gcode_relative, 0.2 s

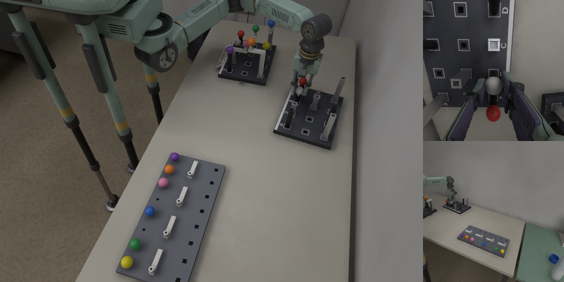R 717 109 88, 0 0 -100, -99 12 0, 27. Base. Camera 667 -814 876, -19 60 -78, 96 28 -1

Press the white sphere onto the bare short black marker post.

G91 G1 X0.0 Y0.1 Z-0.9 A0.0 B0.0 C0.0 S0.4
